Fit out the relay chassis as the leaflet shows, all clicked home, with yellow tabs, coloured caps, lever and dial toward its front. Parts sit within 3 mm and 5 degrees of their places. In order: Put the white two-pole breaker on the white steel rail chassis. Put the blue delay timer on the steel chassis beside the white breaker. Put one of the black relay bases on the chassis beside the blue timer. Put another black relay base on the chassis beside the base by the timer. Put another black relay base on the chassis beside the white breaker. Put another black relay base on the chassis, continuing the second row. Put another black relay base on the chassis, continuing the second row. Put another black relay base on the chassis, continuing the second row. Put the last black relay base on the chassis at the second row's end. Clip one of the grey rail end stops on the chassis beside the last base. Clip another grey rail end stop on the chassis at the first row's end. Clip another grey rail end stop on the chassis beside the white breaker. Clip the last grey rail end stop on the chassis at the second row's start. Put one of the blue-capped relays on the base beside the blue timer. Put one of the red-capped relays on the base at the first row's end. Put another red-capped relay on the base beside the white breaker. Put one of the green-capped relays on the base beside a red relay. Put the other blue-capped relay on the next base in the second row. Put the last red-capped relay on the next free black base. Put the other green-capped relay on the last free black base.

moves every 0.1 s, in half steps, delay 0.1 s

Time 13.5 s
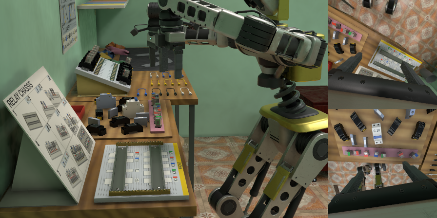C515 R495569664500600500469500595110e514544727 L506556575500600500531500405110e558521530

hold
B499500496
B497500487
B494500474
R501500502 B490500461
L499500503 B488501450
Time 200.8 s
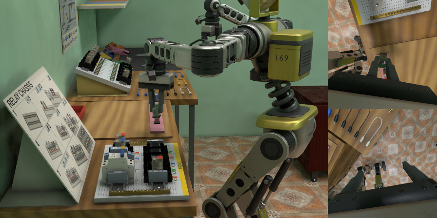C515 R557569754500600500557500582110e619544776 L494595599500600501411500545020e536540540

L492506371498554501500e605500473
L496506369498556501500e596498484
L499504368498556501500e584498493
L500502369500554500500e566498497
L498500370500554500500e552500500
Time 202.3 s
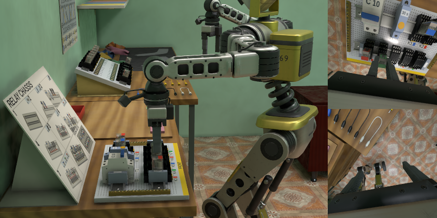C515 R557569754500600500557500582110e619543776 L495598523500600500496500600020e565540536

L500512500
L498508501
L497504499
hold
hold
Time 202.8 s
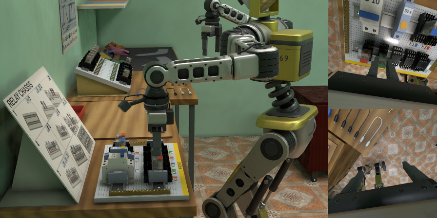C515 R557569754500600500557500582110e619543776 L495600523500600500496500600020e565541536

L500500500
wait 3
L500502500
L502504499
L502506499
L500508500
L500510500
L499508498e503510501
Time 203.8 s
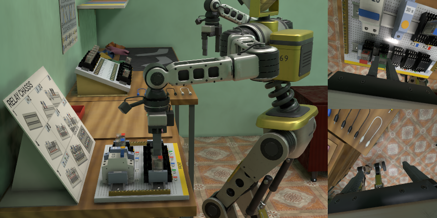C515 R557569754500600500557500582110e619543776 L495602523500600500496500600020e565541536

L499510498
L500510500
L500504500
L499498498
hold
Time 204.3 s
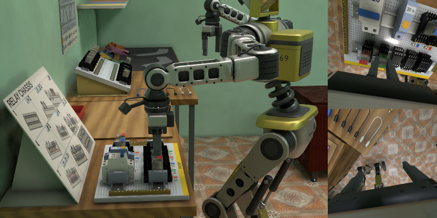C515 R557570754500600500557500582110e619543776 L495602523500600500496500600020e565542536

hold
L500498500500500500514
L502500499500500500508
L502498499
L502496499
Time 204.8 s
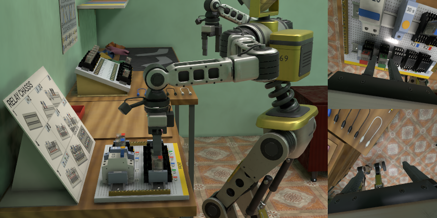C515 R557569754500600500557500582110e619543776 L495602523500600500496500600028e565542536

L500486500
L501478502
L500468513500498500500
L500462527500496500500
L497472551500494500500e504496500
